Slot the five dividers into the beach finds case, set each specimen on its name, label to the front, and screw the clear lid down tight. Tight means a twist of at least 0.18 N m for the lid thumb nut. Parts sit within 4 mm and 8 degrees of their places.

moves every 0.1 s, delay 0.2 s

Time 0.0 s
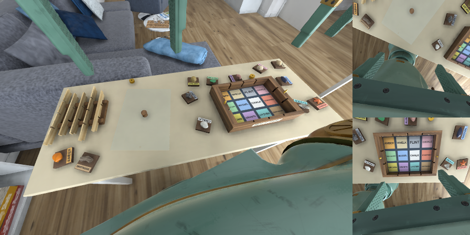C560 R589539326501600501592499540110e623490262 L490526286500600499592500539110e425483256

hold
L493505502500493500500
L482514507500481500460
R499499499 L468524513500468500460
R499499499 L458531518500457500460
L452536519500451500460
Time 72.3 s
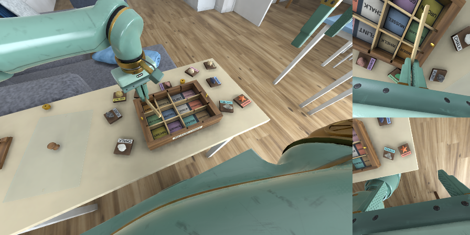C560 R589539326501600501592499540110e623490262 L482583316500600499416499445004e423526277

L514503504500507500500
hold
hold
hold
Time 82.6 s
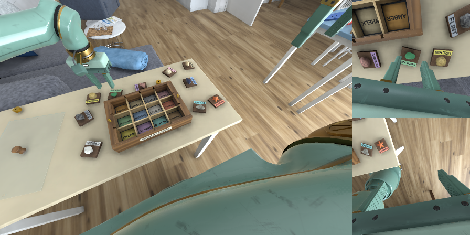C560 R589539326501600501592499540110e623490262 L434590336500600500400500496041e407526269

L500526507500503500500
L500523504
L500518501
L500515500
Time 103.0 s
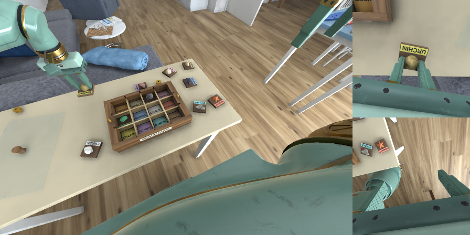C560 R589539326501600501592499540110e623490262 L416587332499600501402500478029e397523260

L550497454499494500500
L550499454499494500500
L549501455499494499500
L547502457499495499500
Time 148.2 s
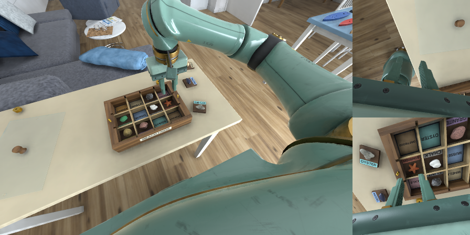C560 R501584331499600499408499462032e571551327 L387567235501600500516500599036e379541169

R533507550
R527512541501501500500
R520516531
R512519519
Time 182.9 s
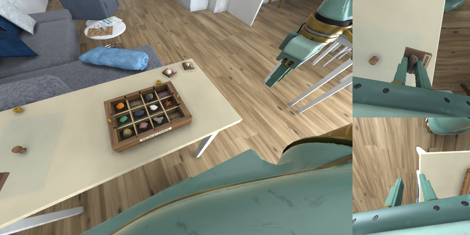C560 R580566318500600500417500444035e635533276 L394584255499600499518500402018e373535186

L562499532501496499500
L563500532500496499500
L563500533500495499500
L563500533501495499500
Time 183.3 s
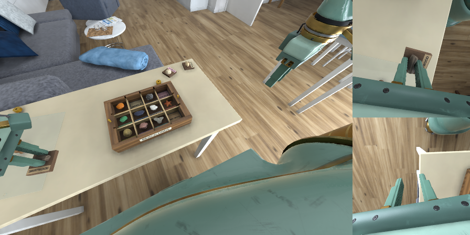C560 R580567318500600500417500444035e634533276 L420584268499600499524500403018e372534214

L563500533501496499500e528502573
L563500532501496499500
L563500532501495499500
L563500533501495499500
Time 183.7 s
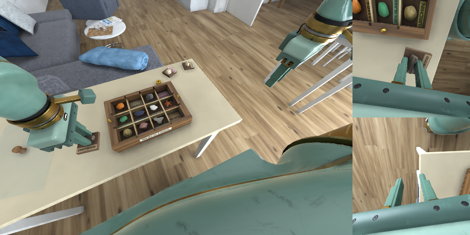C560 R580567318500600500417500444035e634533276 L446584282499600499531500405018e383534246

L563500533501495499500
L563500533501496499500
L563501532501496499500
L562501532501496499500
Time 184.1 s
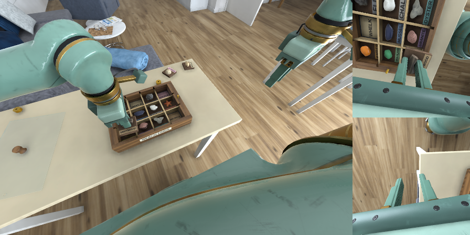C560 R580567318500600500417500444035e634533276 L472584295499600499537500407018e405536268

L556502528501496499500
L547503524501496499500
L536505518501497499500
L526507513501498499500
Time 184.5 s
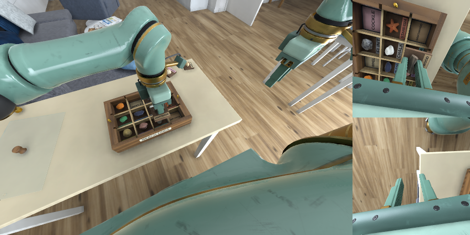C560 R580567318500600500417500444035e634533276 L495585307499600499543500410018e428536279

L517507508
L508504504
hold
hold
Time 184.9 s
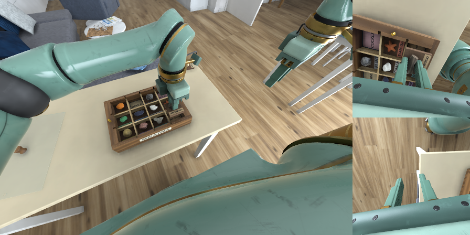C560 R580567318500600500417500444035e634533276 L503587311500600500544500410018e436537281

hold
L499508498502499505500
L499517497504499509500
L500520497503500508500
L500517499
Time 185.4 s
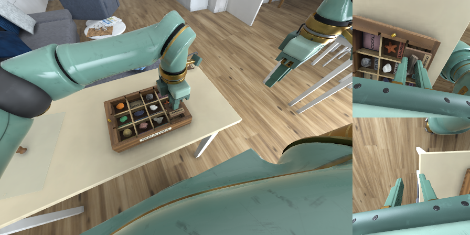C560 R580567318500600500417500444035e635533276 L502590310495600502545504411018e438537281

L503511499
L505505497500500499500
L503505497498500495500
L501508499496500490500
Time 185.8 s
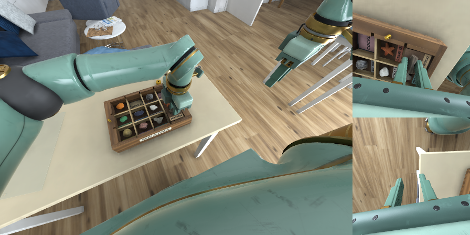C560 R580567318500600500417500444035e635533276 L503596310490599503545507411018e440540281

L500512499497500492500
L500513499
L500512499
L500509499
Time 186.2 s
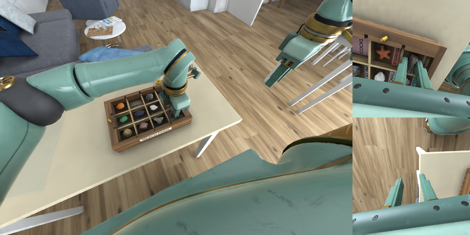C560 R580567318500600500417500444035e635533276 L503600310500600500545500411018e437545280

L500505499
L500502499
hold
hold
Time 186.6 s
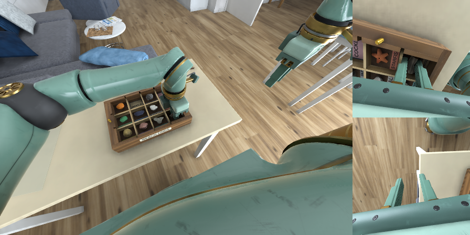C560 R580567318500600500417500444035e634533276 L503603310500600500545500411018e436547280

L500502499500500500515
L500502499500500500504
R495501505
R486504516500502500500 L499500500
R475507529500505500500 L500496500
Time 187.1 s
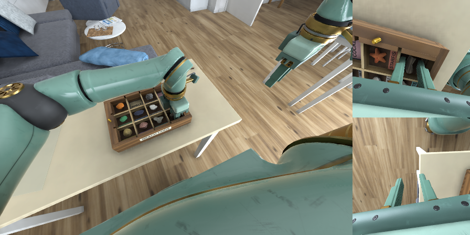C560 R579567319500600500417500444035e634533277 L503603310500600500545500411025e436547280

R466509539500506500500 L500490499
R460510545501507500500 L500484499
R457511548501508500500 L500483499
R455511550501508500500 L497480499
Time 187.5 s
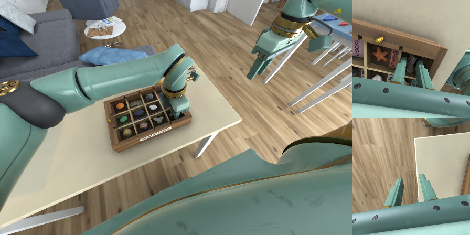C560 R566571334500600499413500451035e624534296 L503599309500600500545500411022e436545280

R455512550502508500500 L491474498
R455512550502508501500 L477469495
R456511549502508501500 L460469491
R456511549502508500500 L445474487
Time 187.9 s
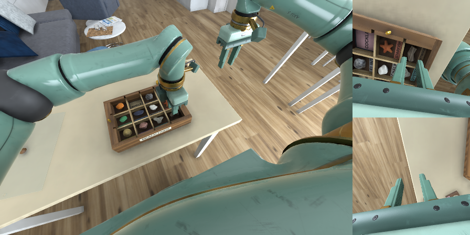C560 R548577355500600499408500462035e605538315 L499589308500600500545500411022e431538280

R456512549502507500500 L437482485
R461513544502507501500 L435488482
R468512536502506501500 L435490480
R477512526502504500500 L436491477
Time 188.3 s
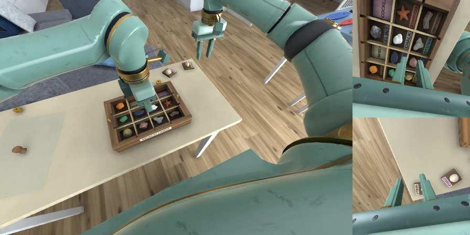C560 R531583375500600498404500472035e581542326 L474581303500600501545501411022e409533270

R484513518502503500500 L436491474
R491511511 L437491471
R497505505 L439491468
L442492464
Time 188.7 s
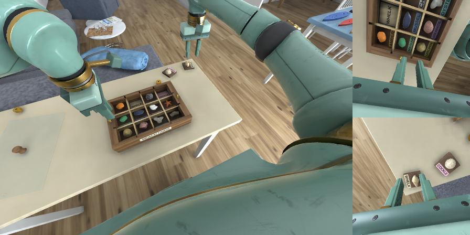C560 R523589384500600499403500477035e568544329 L447577293500600501545501411022e387530251

R501499500501501500500 L444492460
L446492456
L448492453
R500499499 L451492450
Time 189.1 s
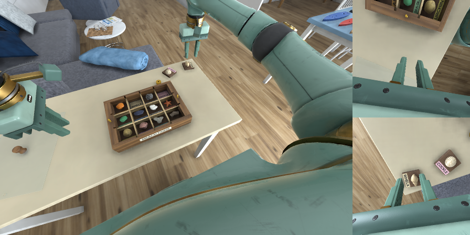C560 R523589384500600500403500477035e568544329 L423573278500600501545501411022e374529224

L454491448498499500500
L457492447
L459492447
L464493451
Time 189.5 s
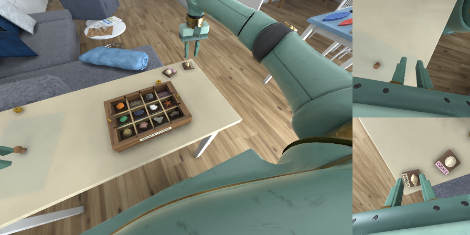C560 R523589384500600500403500478035e568544329 L403570257501600501545500411022e372531192

L471494458
L477496468
L482497475
L488498483
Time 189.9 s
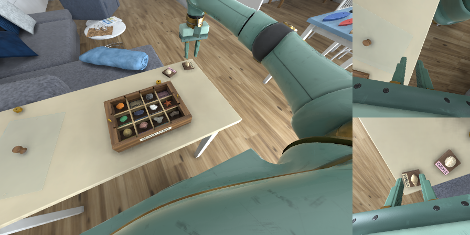C560 R523589384500600500403500478035e568544329 L390567240501600501545500411022e378535171

L495499492
L499499498
hold
hold
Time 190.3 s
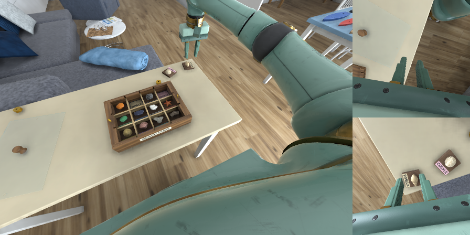C560 R523589384500600500403500478035e568544329 L387567235500600500545500411022e380536167

B502500500
B506499500
B511498501
B516498501
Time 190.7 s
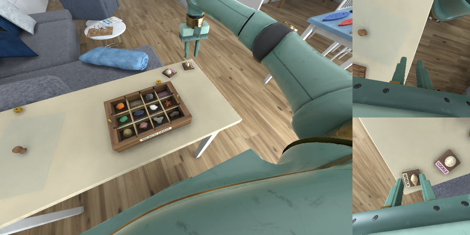C560 R523589384500600500403500478035e568544329 L387567236500600500545500411022e380536167

B518498501
B518498501
B515498501
B509499500
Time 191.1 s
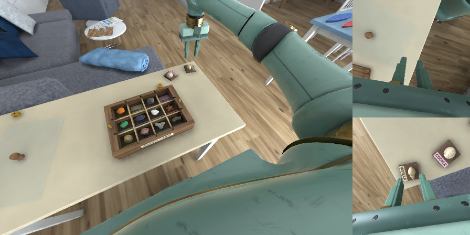C560 R523589384500600500403500478035e568544329 L387567235500600500545500411022e380536167

hold
hold
hold
hold
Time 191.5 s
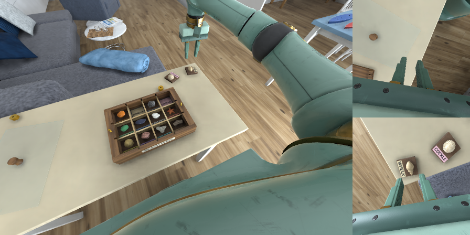C560 R523589384500600500403500478035e568544329 L387567236500600500545500411022e380536167

R501513500
R503524499500501500500
R503529499
R501526500500501501500
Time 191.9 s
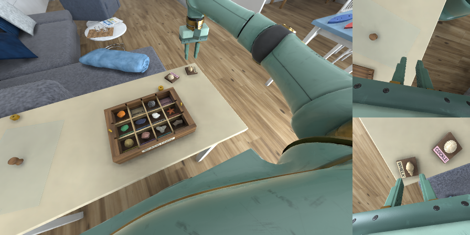C560 R524594384501600500402500478035e568547328 L387567235500600500545500411022e380536167

R500522500
R500518499
R500513499
R500509500
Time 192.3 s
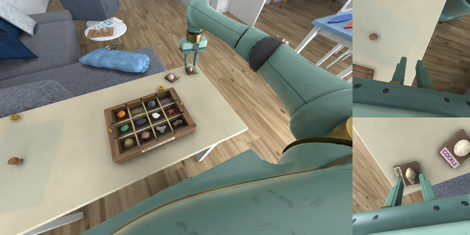C560 R524604384500600500402500479035e569552327 L387567235500600500545500411022e380536167

R500505500
hold
hold
hold
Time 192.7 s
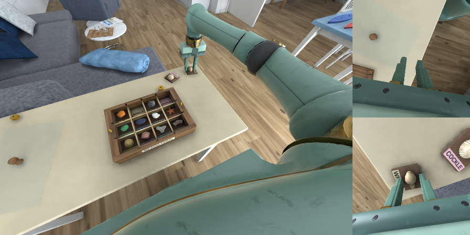C560 R524607384500600500402500479035e568553327 L387567235500600500545500411022e380536167

R501499500500500500465
hold
hold
hold
R500497499
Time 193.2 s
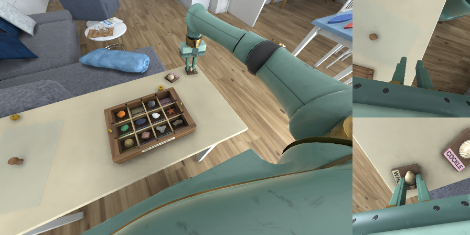C560 R524607384500600500402500479021e568553327 L387567235500600500545500411022e380536167

R500492499
R500485499
R501478500
R500479500
R500488499
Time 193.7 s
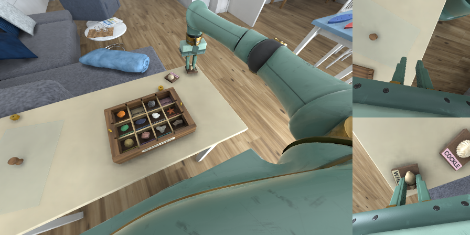C560 R524602384500600500402500479021e569551328 L387567235500600500545500411022e380536167

hold
hold
R497484495500507500500
R490468487500514500500
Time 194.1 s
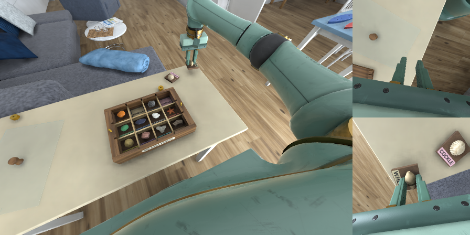C560 R524598384500600500402500479021e569549328 L387567235500600500545500411022e380536167

R478467472500520500500
R467475458500525500500
R460486449499528500500
R457493445498529500500
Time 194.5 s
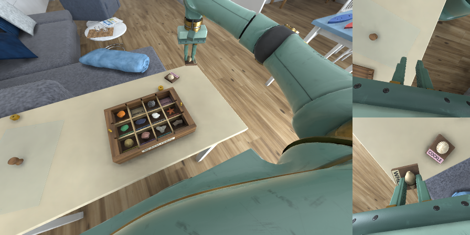C560 R517587376500600501400500501021e570543329 L387567235500600500545500411022e380536167

R455498444498529500500
R455500444499529500500
R455500443499529500500
R455500444499529500500
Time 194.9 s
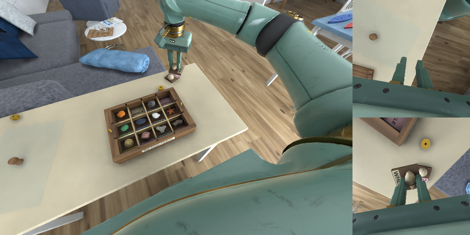C560 R498584354500600501409500542021e564537329 L387567235500600500545500411022e380536167

R456501445500529500500
R458502447500528501500
R463502454500524501500
R470503463499520501500
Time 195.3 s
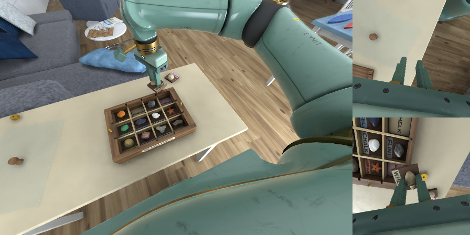C560 R479585332501600501434500575021e549531328 L387567235500600500545500411022e380536167

R477506472499516501500
R484507481500511501500
R492505490500506500500
hold
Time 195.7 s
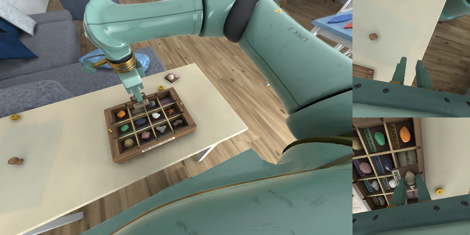C560 R467587317500600500457500590021e538528326 L387567235500600500545500411022e380536167

hold
hold
R497508501498500495500
R494517503497500491500
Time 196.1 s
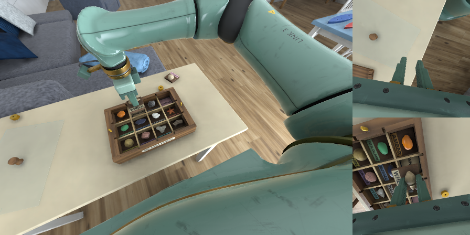C560 R465588316500600500460500592021e537528326 L387567235500600500545500411022e380536167

R495521502498500493500
R498518501
R497511501
R495504502500500501500
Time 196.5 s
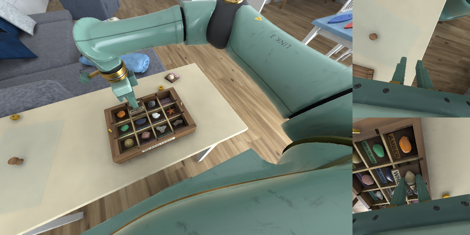C560 R464595317510599497461507592021e530532323 L387567235500600500545500411022e380536167

R497504501502500505500
R499508500504500510500
R501512500502500508500
R502513499500500503500
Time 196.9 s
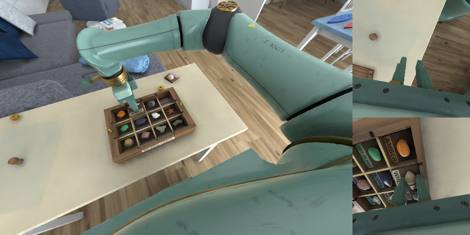C560 R463597317505600499460503592021e532535325 L387567236500600500545500411022e380536167

R501511499
R501509499
R501505499
hold
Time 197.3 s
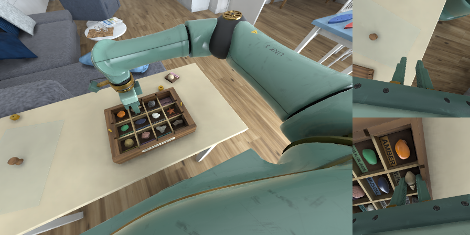C560 R463603317500600500460500592021e534539325 L387567235500600500545500411022e380536167

hold
R501502499500500500514
R501502499500500500504
hold
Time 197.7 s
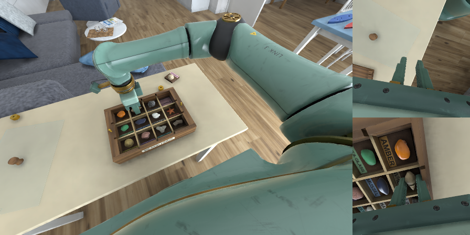C560 R463603316500600499460501592032e534539325 L387567236500600500545500411022e380536167

hold
hold
R501497499
R500493499
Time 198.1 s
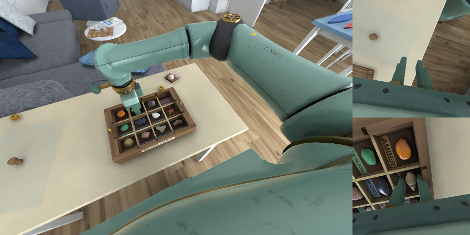C560 R463603317500600500460500592026e534539325 L387567235500600500545500411022e380536167

R500488499
R500485500
R501484500
R503481503500509500500
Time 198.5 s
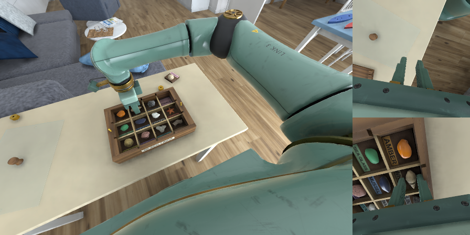C560 R463599317500600500460500592025e535536325 L387567235500600500545500411022e380536167

R506475507500525500500
R511473516500539500540
R518477527500547500540
R523483534500551500540
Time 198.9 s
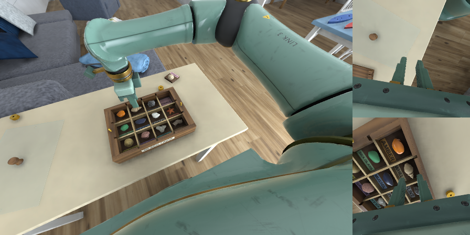C560 R465590320500600500491500600027e537527326 L387567235500600500545500411022e380536167

R525489537500552500511
R525494538500552500500
R525497539500552500500
R525499539500552500500
